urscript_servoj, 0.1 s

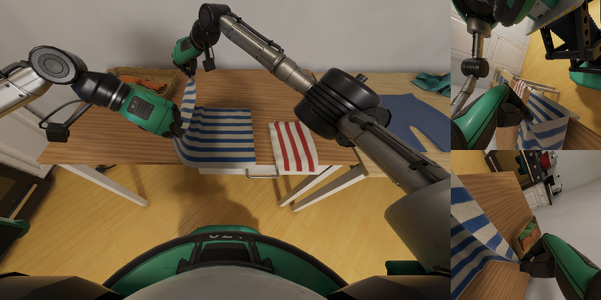R joints 81 -1 -62 50 71 -58 -58, 647 128 1008, 47 0 -88, -1 100 -1, 0, tips 13 40 126, 16 53 126, 6 45 63, -10 43 56, -22 42 51. L joints 50 71 -43 130 109 -66 -76, 361 133 1006, 36 -19 -91, 46 89 0, 0, tips 7 -51 122, 20 -35 119, 6 -47 62, -10 -43 56, -22 -42 51. Torso joints 276. Base. Head 0 52. Camera 112 2 1317, 54 0 -84, 0 -100 0
servoj([1.4095, -0.0244, -1.0735, 0.8754, 1.2471, -1.0099, -1.0072]) # right
rq_move(255) # right
set_thumb([0.013, 0.040, 0.126]) # right
set_index([0.016, 0.053, 0.126]) # right
set_middle([0.006, 0.045, 0.063]) # right
set_ring([-0.010, 0.043, 0.056]) # right
set_little([-0.022, 0.042, 0.051]) # right
servoj([0.8647, 1.2477, -0.7422, 2.2713, 1.8958, -1.1577, -1.3348]) # left
rq_move(255) # left
set_thumb([0.007, -0.051, 0.122]) # left
set_index([0.020, -0.035, 0.119]) # left
set_middle([0.006, -0.047, 0.062]) # left
set_ring([-0.010, -0.043, 0.056]) # left
set_little([-0.022, -0.042, 0.051]) # left
set_torso([0.276])
set_base([0.000, 0.000, 0.0000])
set_head([-0.0011, 0.9062])

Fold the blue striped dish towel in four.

servoj([1.3631, 0.0606, -1.0533, 0.9722, 1.2632, -1.0084, -1.0234]) # right
rq_move(254) # right
set_thumb([0.017, 0.063, 0.117]) # right
set_index([0.021, 0.031, 0.116]) # right
set_middle([0.006, 0.045, 0.062]) # right
set_ring([-0.010, 0.042, 0.056]) # right
set_little([-0.021, 0.041, 0.051]) # right
servoj([0.8767, 1.1911, -0.7771, 2.3104, 1.7773, -1.1258, -1.2431]) # left
set_thumb([0.017, -0.063, 0.118]) # left
set_index([0.021, -0.032, 0.117]) # left
set_middle([0.006, -0.045, 0.063]) # left
set_base([0.000, 0.000, 0.0002])
set_head([0.0004, 0.9052])
